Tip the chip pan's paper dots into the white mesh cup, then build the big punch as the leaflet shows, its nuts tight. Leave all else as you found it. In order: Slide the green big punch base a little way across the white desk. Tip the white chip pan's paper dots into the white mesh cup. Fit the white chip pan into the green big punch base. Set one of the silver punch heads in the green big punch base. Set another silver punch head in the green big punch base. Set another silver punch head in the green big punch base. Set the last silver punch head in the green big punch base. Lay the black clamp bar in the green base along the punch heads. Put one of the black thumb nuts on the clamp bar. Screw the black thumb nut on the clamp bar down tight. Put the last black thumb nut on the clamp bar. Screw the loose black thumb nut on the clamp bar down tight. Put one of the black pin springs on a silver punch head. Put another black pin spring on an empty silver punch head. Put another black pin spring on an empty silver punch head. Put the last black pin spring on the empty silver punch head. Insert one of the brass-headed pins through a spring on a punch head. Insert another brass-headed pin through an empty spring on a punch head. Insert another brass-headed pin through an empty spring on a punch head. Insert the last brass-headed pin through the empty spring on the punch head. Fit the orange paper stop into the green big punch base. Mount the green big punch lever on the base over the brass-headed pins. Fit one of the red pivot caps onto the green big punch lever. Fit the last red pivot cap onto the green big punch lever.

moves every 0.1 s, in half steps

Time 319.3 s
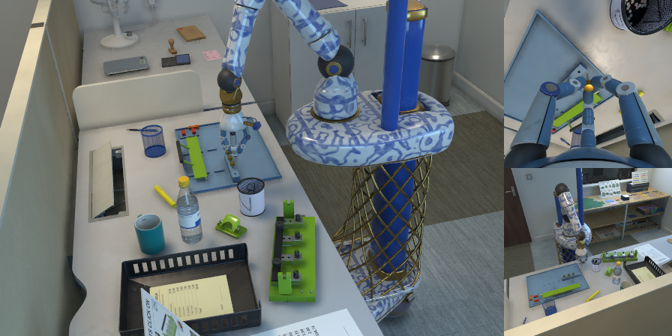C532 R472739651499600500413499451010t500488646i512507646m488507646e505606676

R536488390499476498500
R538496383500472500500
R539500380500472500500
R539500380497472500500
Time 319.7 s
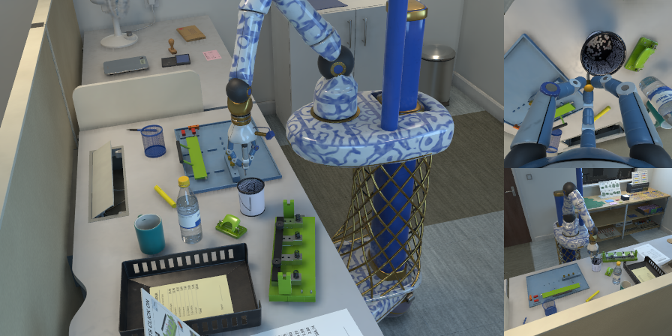C532 R480737626499600501424500435010t500488646i512507646m488507646e505606662

R540500382497472500500e489518444
R540500382498472501500
R540500379498472501500
R540500382497472500500
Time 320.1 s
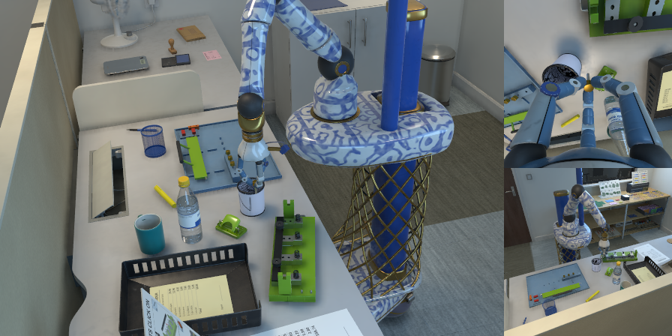C532 R488737601499600500438499421010t500488646i512507646m488507646e503610649

R540500382497472500500
R538500383498474501500
R540498382498472501500
R540498382497472500500e496546434
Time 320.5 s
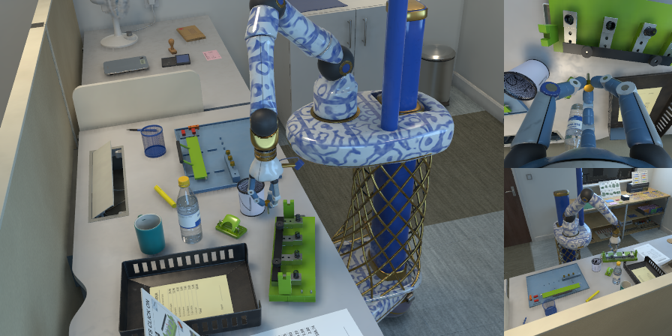C532 R497737575499600500456499410010t500488646i512507646m488507646e503617634

R540500382497472500500e498550432
R539500380498472501500e507554428
R539500380498474501500
R540502385497474500500
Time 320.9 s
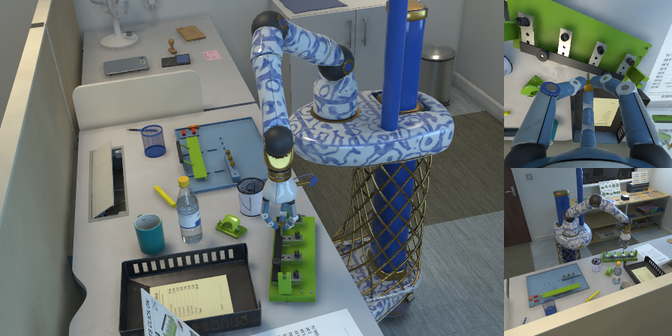C532 R506737550500600499475499403010t500488646i512507646m488507646e504629618

R537508394496474501500
R530516409497478502500
R522516435497486502500t500510495i487494493
R512514462498492501500
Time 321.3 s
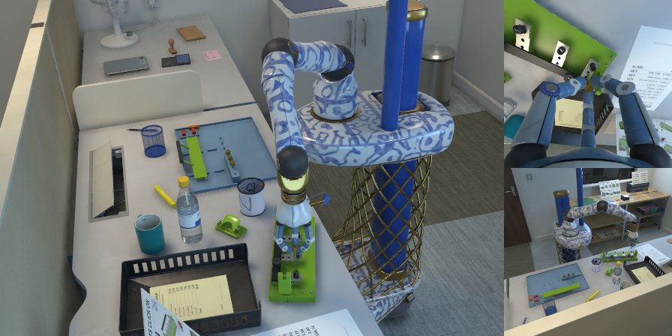C532 R513740530500600499490499401010t500488646i512507646m488507646e510642605

R503508483498496501500
hold
hold
R498498501497500500500
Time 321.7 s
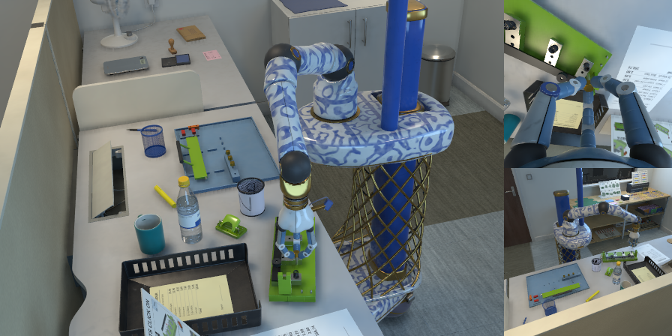C532 R513741528499600498492498400010t500488646i512507646m488507646e511644603

hold
hold
hold
R500506503503500500500
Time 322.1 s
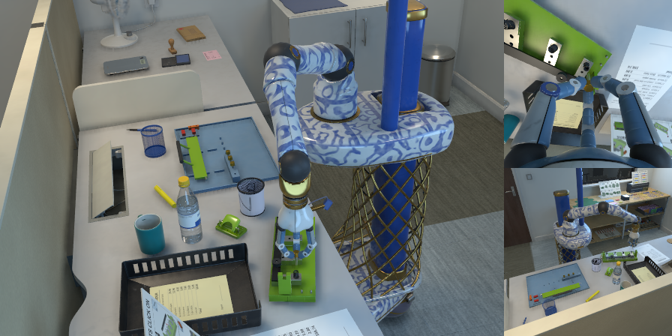C532 R513741528500600497492497400010t500488646i512507646m488507646e510644604

R497510502503502500500
R498508501i486495493m515492491
hold
hold
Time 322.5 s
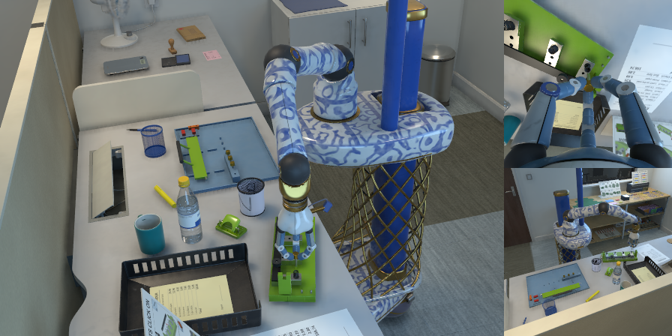C532 R513742529499600499491498400010t500489646i512507646m488507646e510645603

hold
hold
R498504501501506502500
R500510503501512502500
R501514502500516500500
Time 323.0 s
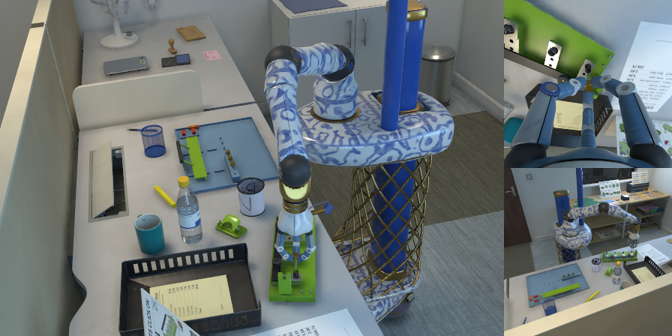C532 R513744529499600499485499401010t500489646i512507646m488507646e511645603

R501516502498516501500
R500520500498512501500
R500526500500506500500
R501532502
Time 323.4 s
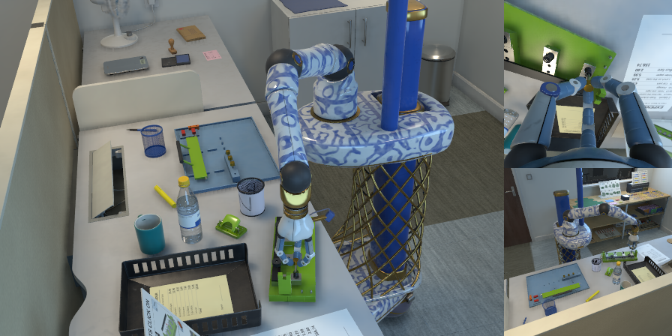C532 R513749529499600499478499402010t500489646i512507646m488507646e511647602

R501532502
R500524500
R500516500
R500508500
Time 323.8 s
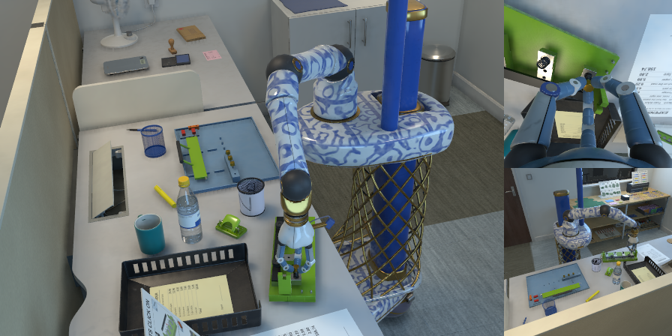C532 R513754529499600499478499402010t500489646i512507646m488507646e511650600

hold
hold
R498504501
R498510501t500507497i489496495m511494494e491512501
R500508500t500502499i496499498m504498498e494510499
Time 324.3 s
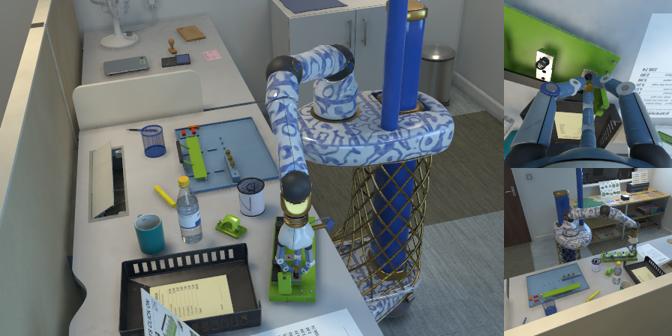C532 R513755529498600499478499402010t500488646i512507646m488508646e511652600

Rt500499500i501500500m499500500
Rt500499500i501501500m499501500
Rt500498500i502501500m499501500
Rt500498500i502501500m499501500
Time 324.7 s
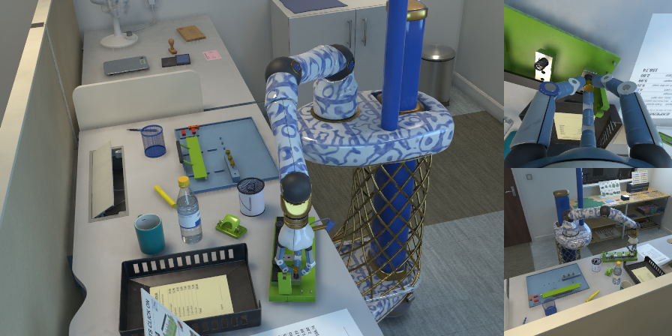C532 R513755529499600499478499402014t500486647i513508646m486509647e511652600

R500500500t500493500i505503500m495503500
Rt500492500i505503500m495503500
Rm496502500
hold
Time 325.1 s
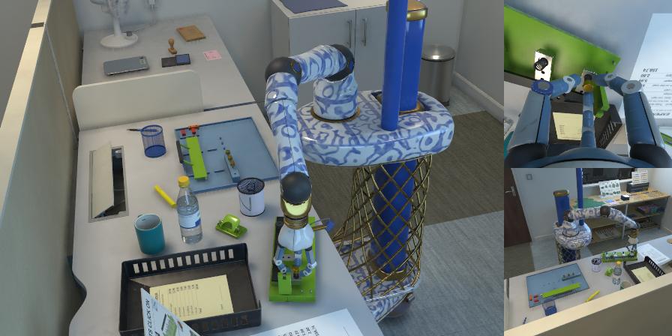C532 R513755529499600499478499402027t500479647i518511646m481511647e511652600

hold
R500494500
R500486500
R500476500
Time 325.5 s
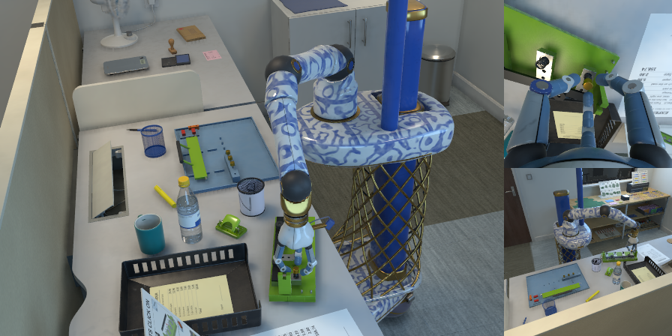C532 R513754529499600499478499402028t500478647i519511646m481511647e511651600

R500470503
R498478501
hold
hold
